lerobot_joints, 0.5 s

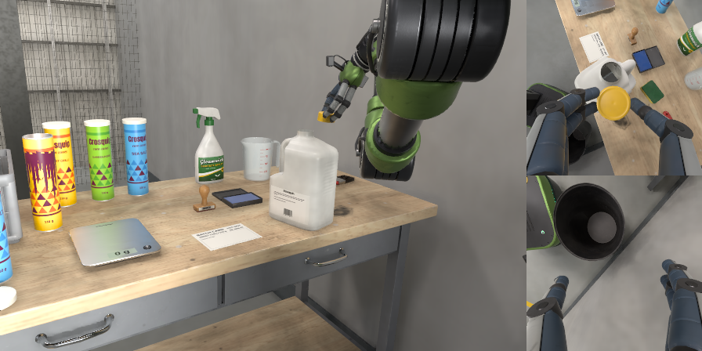R joints 0 39 37 0 -116 0, 600 -220 745, 0 0 -100, 100 0 0, 126, tips 0 -75 146, 12 74 147, -12 74 147. L joints 2 49 90 -34 -100 168, 676 374 1183, -16 47 -87, 94 33 1, 40, tips 0 29 145, 12 -28 146, -12 -29 146. Torso joints 616. Camera -436 300 1318, 94 21 -27, 22 -97 3
{"right_j1.pos": 0.0, "right_j2.pos": 38.9, "right_j3.pos": 37.1, "right_j4.pos": 0.0, "right_j5.pos": -116.0, "right_j6.pos": 0.0, "right_grip.pos": 100, "right_thumb_x.pos": 0.0, "right_thumb_y.pos": -74.8, "right_thumb_z.pos": 145.6, "right_index_x.pos": 11.5, "right_index_y.pos": 73.6, "right_index_z.pos": 146.7, "right_middle_x.pos": -11.5, "right_middle_y.pos": 73.6, "right_middle_z.pos": 146.7, "left_j1.pos": 2.4, "left_j2.pos": 49.4, "left_j3.pos": 90.1, "left_j4.pos": -34.2, "left_j5.pos": -99.7, "left_j6.pos": 167.9, "left_grip.pos": 32, "left_thumb_x.pos": 0.0, "left_thumb_y.pos": 29.0, "left_thumb_z.pos": 144.9, "left_index_x.pos": 11.5, "left_index_y.pos": -28.2, "left_index_z.pos": 146.4, "left_middle_x.pos": -11.5, "left_middle_y.pos": -28.6, "left_middle_z.pos": 146.5, "t1.pos": 615.5}

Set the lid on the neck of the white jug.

{"right_j1.pos": 0.0, "right_j2.pos": 38.9, "right_j3.pos": 37.1, "right_j4.pos": 0.0, "right_j5.pos": -115.9, "right_j6.pos": 0.0, "right_grip.pos": 100, "right_thumb_x.pos": 0.0, "right_thumb_y.pos": -74.8, "right_thumb_z.pos": 145.6, "right_index_x.pos": 11.5, "right_index_y.pos": 73.6, "right_index_z.pos": 146.8, "right_middle_x.pos": -11.5, "right_middle_y.pos": 73.6, "right_middle_z.pos": 146.8, "left_j1.pos": 3.2, "left_j2.pos": 48.7, "left_j3.pos": 91.3, "left_j4.pos": -35.5, "left_j5.pos": -100.3, "left_j6.pos": 166.6, "left_grip.pos": 20, "left_thumb_x.pos": 0.0, "left_thumb_y.pos": 20.2, "left_thumb_z.pos": 142.9, "left_index_x.pos": 11.5, "left_index_y.pos": -22.2, "left_index_z.pos": 145.2, "left_middle_x.pos": -11.5, "left_middle_y.pos": -20.9, "left_middle_z.pos": 144.7, "t1.pos": 615.5}
